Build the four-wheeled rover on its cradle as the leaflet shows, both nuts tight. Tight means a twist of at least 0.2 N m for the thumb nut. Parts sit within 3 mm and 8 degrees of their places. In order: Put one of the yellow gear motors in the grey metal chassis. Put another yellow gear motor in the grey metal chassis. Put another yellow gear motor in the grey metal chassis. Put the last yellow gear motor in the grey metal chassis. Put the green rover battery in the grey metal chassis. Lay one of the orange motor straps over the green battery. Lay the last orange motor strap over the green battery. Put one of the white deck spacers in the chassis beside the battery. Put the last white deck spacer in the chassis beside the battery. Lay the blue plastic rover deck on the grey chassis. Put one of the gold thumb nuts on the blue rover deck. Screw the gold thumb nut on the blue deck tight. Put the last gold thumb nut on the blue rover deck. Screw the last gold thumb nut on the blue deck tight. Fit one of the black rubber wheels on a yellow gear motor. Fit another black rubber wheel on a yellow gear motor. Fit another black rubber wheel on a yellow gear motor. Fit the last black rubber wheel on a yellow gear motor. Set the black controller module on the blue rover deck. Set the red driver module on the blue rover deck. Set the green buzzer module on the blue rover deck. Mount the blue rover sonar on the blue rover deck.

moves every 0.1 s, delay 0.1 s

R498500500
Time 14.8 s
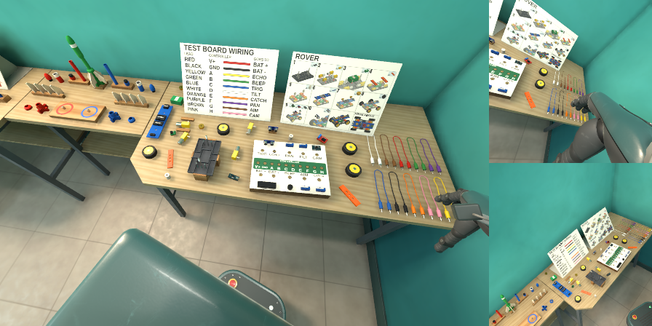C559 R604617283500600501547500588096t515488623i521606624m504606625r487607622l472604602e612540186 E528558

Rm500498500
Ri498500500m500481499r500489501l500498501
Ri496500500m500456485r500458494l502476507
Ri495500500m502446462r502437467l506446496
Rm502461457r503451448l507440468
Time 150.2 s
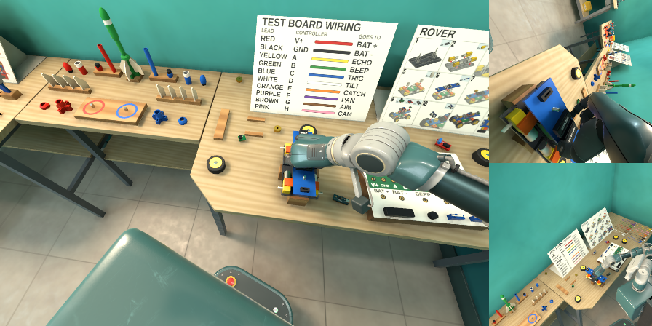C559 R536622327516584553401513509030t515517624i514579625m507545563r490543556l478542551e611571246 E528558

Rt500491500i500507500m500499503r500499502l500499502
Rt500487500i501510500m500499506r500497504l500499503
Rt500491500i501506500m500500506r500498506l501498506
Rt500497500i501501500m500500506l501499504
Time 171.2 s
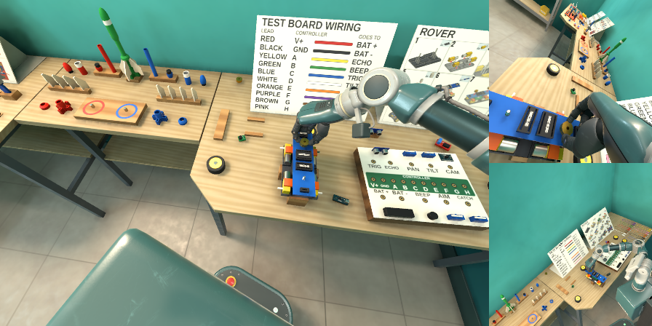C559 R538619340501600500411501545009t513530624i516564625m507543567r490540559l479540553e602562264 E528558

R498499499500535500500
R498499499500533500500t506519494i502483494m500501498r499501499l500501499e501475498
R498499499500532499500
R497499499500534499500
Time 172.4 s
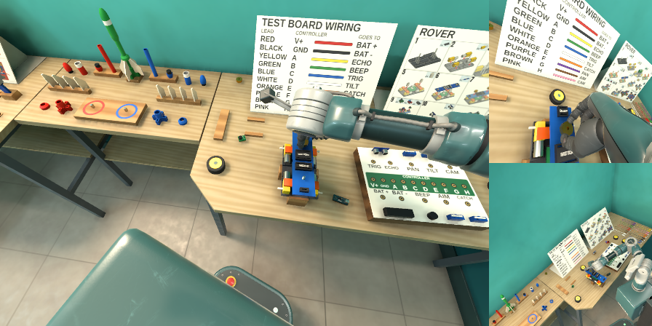C559 R538619339499600500568500573010t515530624i515564625m507545562r490542556l478542551e592553276 E528558

R497500500499554499500e460500529
R497499500499551499500
R497499500499532499500
R498499500499512499500
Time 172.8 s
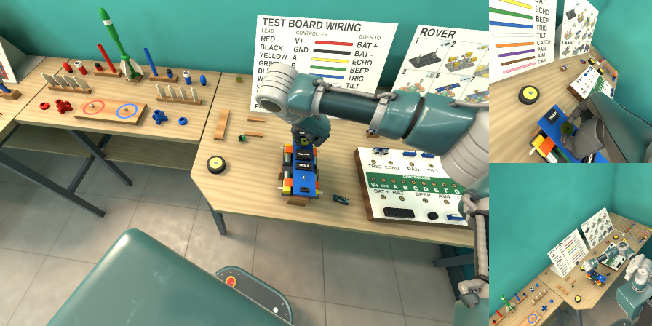C559 R538619339500600500600500508010t515530624i515565625m507545562r490542556l478542551e577556287 E528558

hold
hold
Rt504514496i502486496r500501500
R498499500500497500500t501505499i500495499
R499497500500478500500t500499500i500501500r500499500
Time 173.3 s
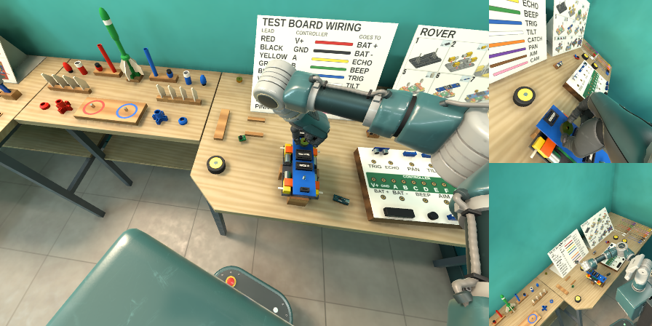C559 R537619339500600500600500503010t515530624i515565625m507545562r490542556l478542551e575558288 E528558

R499496500499458500500t500499500i500501500r500499500
R500496499499448500500t500498500i500501500e526459481
R500498498500446500500t500497500i500501500e530459475
R500498498500446500500t500496500i500502500
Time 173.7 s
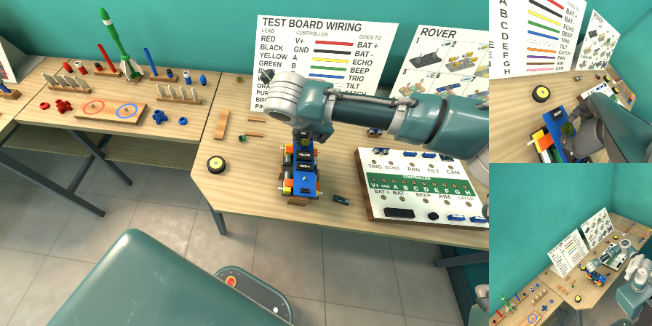C559 R537618340500600500586500551013t515528624i515567625m507545562r490542556l478542551e583549283 E528558

R500500498499446501500t500496500m500499502r500500502l500499501e534492467
R500500499499446501500m500499506r500500504l500499503
R500500500500447500500i500501500m500498507r500499503l500499504
R499500500501453500500m500499507r500499506l501497504e518492476
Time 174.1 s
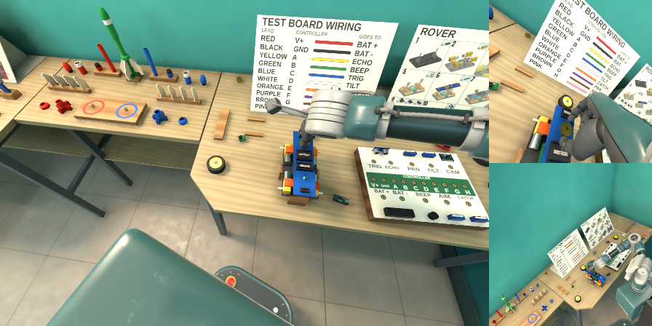C559 R538618339500600499523501597018t514524624i515569625m507544565r490542558l478541552e597542270 E528558

R500500500500461501500m500499504l501498505e507483486
R500499500499465501500r500500504
R500499501500468501500m499500502r500500502
R500499501501471501500r500500502l500500502
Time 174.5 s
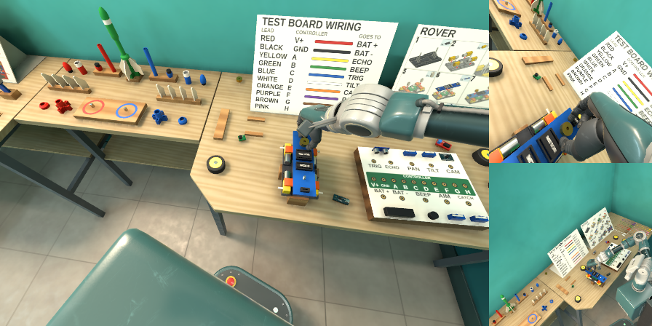C559 R538617339501600499462501593018t514524624i515570626m507543572r490540564l479539558e601537263 E528558

R500500501500472501500m500501502e509526495
R499500500500470500500e510545496
R499501499500465500500m500501501
R499500500500461500500
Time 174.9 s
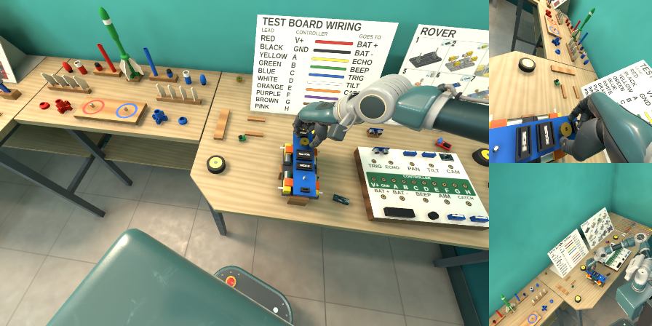C559 R538617340501600500427501568018t514524624i515571626m506543574r490540566l478539560e604546262 E528558

R498500500500456500500e486555515
R499500500500450500500
R501502499500447501500t501500500
R498499501500446500500e462500539
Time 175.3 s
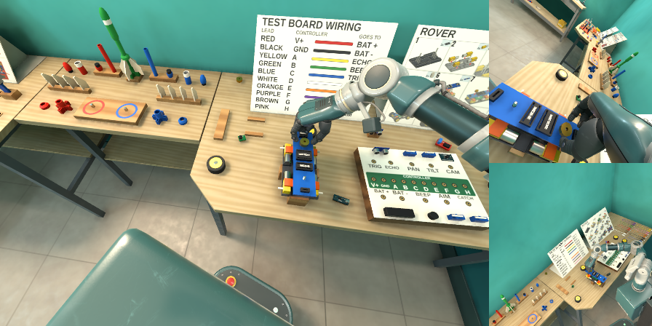C559 R538618339501600500401501511018t514524624i515571626m506543574r490541566l478539560e598566268 E528558

R497502500500457499500
R498502500500478499500
R500503499
R501502499
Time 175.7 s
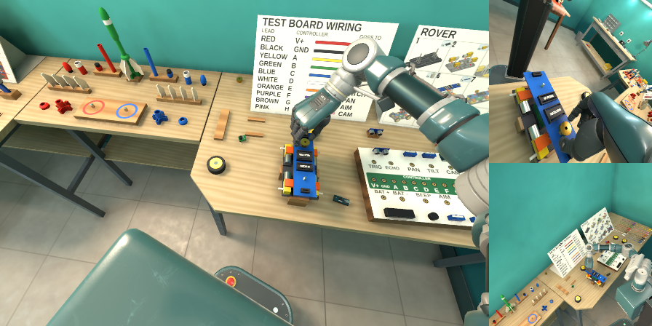C559 R538619339499600500411500454018t515524624i515571626m506543574r490541566l478539560e587566279 E528558

hold
hold
hold
R498499500t500505500i500494500
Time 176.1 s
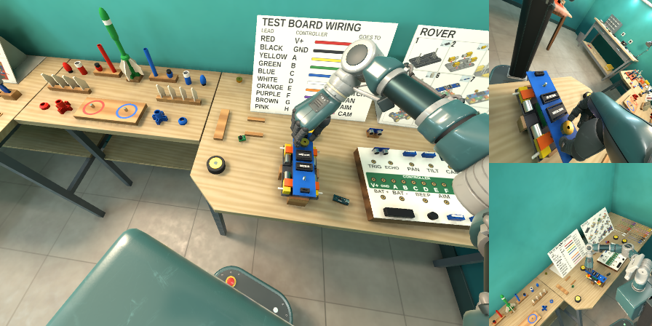C559 R538619339500600500411500454018t515524624i515571626m506543574r490541566l478539560e587566279 E528558

Rt500510500
R498499500t500506501i500494500
Rt500501500i500499499
Rt500505498i501491497m500500499r500500499l501500499
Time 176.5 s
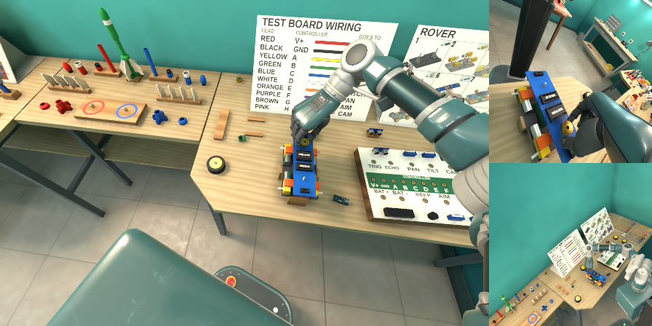C559 R538619340500600500411500454011t515529625i515567626m506544574r490541566l478539560e586566279 E528558

R499499499500504500500t501513495i502484495m500500497r500500497l501500497
R499499499500522500500t502519493i504479493
R499499499500542499500i503480494m500500497r500500497l501500497e530500472
R500499499500552499500t502519494i503482494m500500497r500500497l501501497
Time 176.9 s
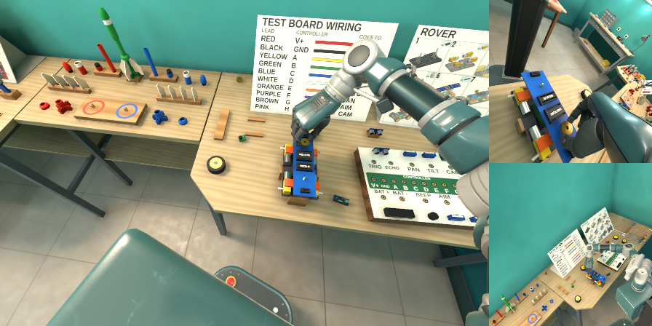C559 R538619339500600500406500466010t515529624i516564625m506544572r490540564l479539557e590567276 E528558

R499499498501553500500i502481494m500500497r500500497e532491465
R498499499501548500500m500500497r500500497l500500498
R498498499501543500500m500500497r500500497l500500498e517478480
R498499499501540500500
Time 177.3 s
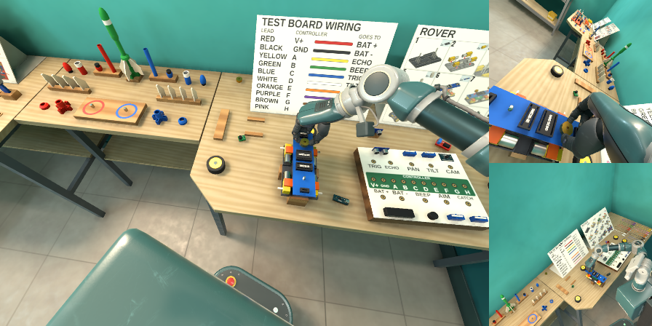C559 R538619340501600499408501539009t514530624i515564625m506544568r490540560l479540554e602563263 E528558

R498499499501538500500t504519494i503482494m500500497r500501498l500501498
R497499499500535500500
R497499499500535499500
R497499499500538499500m500501498r499501499l500501499
